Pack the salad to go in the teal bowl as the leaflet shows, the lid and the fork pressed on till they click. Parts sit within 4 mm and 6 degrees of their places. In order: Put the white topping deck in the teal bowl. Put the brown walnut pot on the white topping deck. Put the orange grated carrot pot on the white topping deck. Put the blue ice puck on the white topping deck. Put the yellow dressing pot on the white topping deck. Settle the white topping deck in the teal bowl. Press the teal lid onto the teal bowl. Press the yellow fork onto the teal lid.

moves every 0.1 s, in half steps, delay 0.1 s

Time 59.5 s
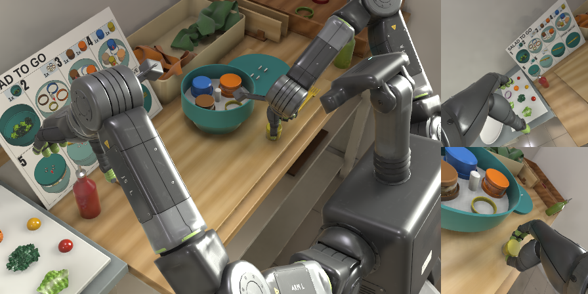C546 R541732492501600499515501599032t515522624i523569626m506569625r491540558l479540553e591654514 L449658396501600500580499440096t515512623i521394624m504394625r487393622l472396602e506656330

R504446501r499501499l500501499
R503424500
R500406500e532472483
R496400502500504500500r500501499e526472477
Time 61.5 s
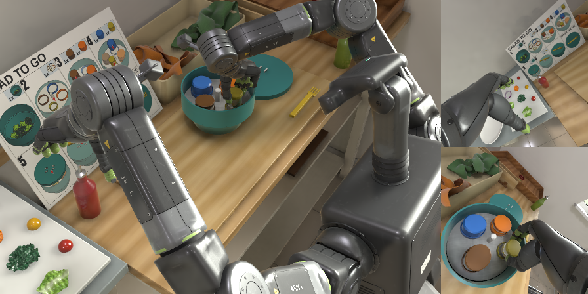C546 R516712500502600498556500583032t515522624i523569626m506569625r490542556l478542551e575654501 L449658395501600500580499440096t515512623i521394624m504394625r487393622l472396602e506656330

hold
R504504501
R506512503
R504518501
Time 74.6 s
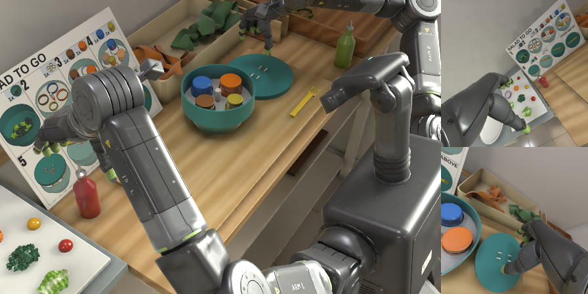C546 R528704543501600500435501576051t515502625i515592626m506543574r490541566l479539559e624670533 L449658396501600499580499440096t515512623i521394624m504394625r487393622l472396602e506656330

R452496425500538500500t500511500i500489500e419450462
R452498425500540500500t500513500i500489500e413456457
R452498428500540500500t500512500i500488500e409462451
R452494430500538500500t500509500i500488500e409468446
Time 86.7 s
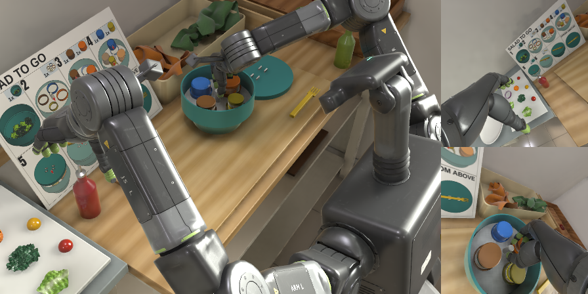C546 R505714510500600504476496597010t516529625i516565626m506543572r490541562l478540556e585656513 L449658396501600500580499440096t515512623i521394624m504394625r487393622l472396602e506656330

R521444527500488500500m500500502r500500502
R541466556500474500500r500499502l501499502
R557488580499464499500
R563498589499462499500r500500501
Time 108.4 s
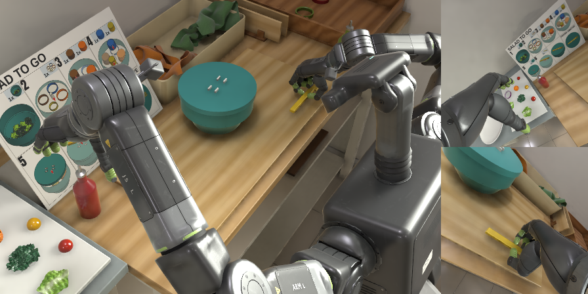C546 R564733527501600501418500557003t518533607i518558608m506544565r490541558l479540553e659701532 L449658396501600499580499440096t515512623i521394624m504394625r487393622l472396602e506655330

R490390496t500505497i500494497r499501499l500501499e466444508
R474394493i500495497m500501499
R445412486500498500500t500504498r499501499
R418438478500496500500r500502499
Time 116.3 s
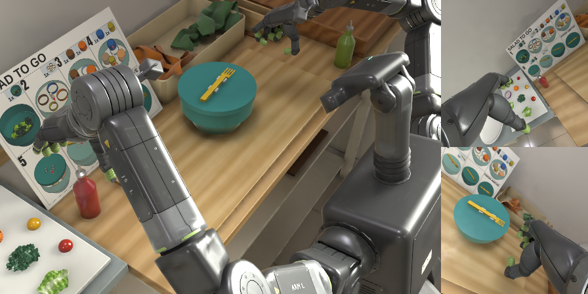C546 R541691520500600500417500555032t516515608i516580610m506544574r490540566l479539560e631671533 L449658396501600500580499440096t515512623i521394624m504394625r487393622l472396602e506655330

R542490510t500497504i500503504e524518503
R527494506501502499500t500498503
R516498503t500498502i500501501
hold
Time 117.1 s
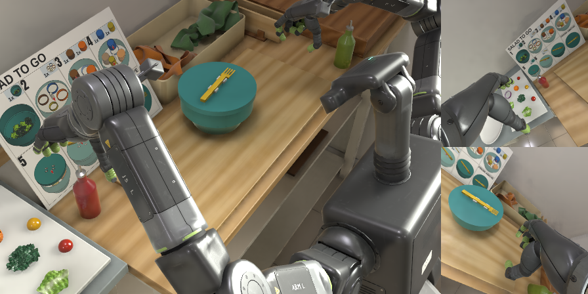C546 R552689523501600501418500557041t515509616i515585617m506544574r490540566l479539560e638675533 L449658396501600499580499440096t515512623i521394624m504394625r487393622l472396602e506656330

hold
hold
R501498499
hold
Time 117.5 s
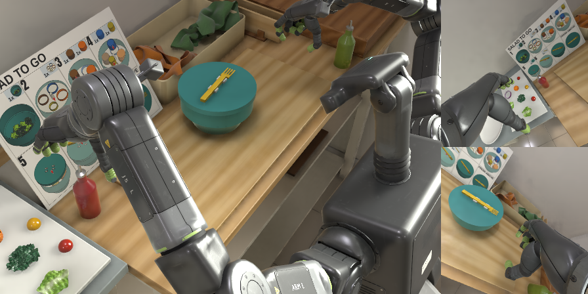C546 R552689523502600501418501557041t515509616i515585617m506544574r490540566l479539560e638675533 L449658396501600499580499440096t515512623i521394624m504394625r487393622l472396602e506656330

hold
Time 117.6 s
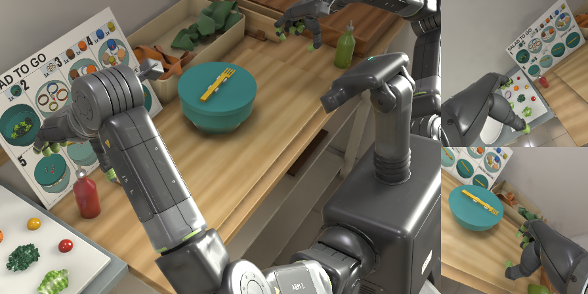C546 R552689523502600501418501557041t515509616i515585617m506544574r490540566l479539560e638675533 L449658396501600499580499440096t515512623i521394624m504394625r487393622l472396602e506656330

hold
hold
hold
hold
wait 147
done
